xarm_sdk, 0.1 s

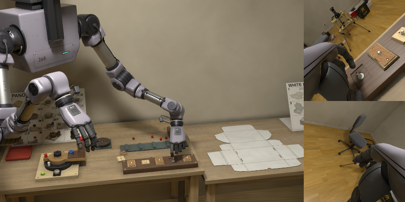R 488 -203 1243, 0 0 -100, 100 0 0, 96, tips 15 -12 123, 26 105 124, 5 106 125, -16 106 122, -40 102 103. L 426 395 891, 0 0 -100, -63 78 0, 29, tips 15 -16 109, 24 -77 110, 5 -44 74, -11 -40 66, -27 -38 59. Base. Camera 1451 -933 1879, -61 69 -38, 76 65 -2
right.set_servo_cartesian([488.2, -203.1, 1242.7, 179.9, -0.1, 90.0])
right.set_gripper_position(850)
right.move_thumb(15.0, -12.0, 123.1)
right.move_index(25.9, 105.4, 124.4)
right.move_middle(5.0, 106.2, 125.3)
right.move_ring(-16.1, 106.2, 121.7)
right.move_little(-39.7, 102.0, 103.2)
left.set_servo_cartesian([426.1, 395.3, 891.0, 180.0, 0.2, -141.1])
left.set_gripper_position(258)
left.move_thumb(15.3, -16.3, 109.0)
left.move_index(23.6, -77.1, 110.4)
left.move_middle(5.0, -43.8, 73.8)
left.move_ring(-11.3, -40.1, 66.2)
left.move_little(-27.0, -37.5, 59.2)
base.move(0.0, 0.0, 0.0)

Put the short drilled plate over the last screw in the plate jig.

right.set_servo_cartesian([488.0, -203.2, 1242.6, 179.9, 0.0, 90.0])
left.set_servo_cartesian([384.2, 365.5, 890.0, 180.0, 0.2, -151.6])
left.set_gripper_position(214)
left.move_thumb(15.5, -19.4, 108.0)
left.move_index(23.6, -73.8, 109.4)
left.move_middle(5.0, -43.8, 70.8)
left.move_ring(-11.3, -40.1, 63.2)
left.move_little(-27.0, -37.5, 57.2)
base.move(-0.1, 0.0, 0.0)
